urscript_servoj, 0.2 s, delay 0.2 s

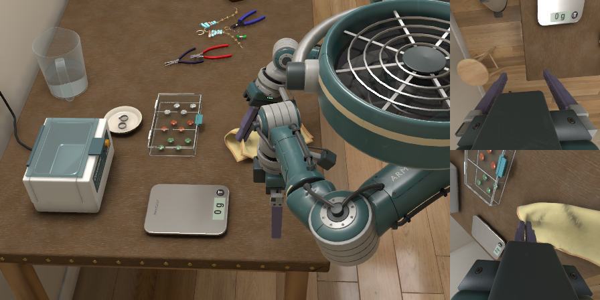R joints 1 5 3 99 18 -75 62, 369 -185 41, 43 20 -88, -80 -38 -47, 2. L joints 67 40 -82 115 71 -91 74, 290 129 161, 0 0 -100, 0 -100 0, 80. Torso joints 648. Camera 304 817 1046, 7 -69 -72, -100 -6 -4
servoj([0.0147, 0.0821, 0.0545, 1.7273, 0.3113, -1.3102, 1.0748]) # right
rq_move(248) # right
servoj([1.1734, 0.7054, -1.4351, 2.0147, 1.2473, -1.5852, 1.2861]) # left
rq_move(0) # left
set_torso([0.648])

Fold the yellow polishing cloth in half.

servoj([-0.2268, 0.1325, 0.1380, 1.8610, 0.5654, -1.0335, 0.9347]) # right
rq_move(244) # right
servoj([1.1729, 0.7053, -1.4360, 2.0152, 1.2453, -1.5849, 1.2869]) # left
